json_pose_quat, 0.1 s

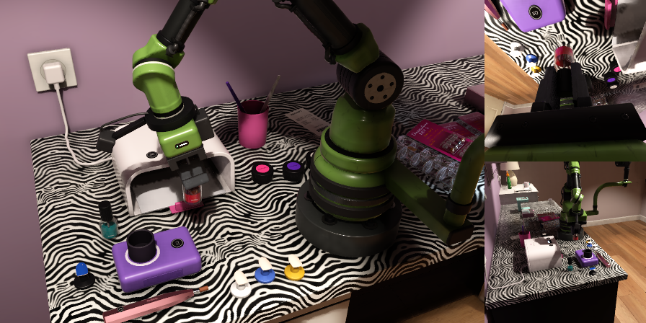R 258 -49 142, -24 3 -97, -10 -100 -1, 18. Camera 422 545 588, -31 -76 -57, -93 38 0
{"arm": {"position": [0.258, -0.049, 0.142], "rotation": [0.009, -0.992, 0.048, 0.119], "gripper": 0.018}}

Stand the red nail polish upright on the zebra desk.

{"arm": {"position": [0.222, -0.061, 0.137], "rotation": [0.008, -0.990, 0.070, 0.120], "gripper": 0.013}}
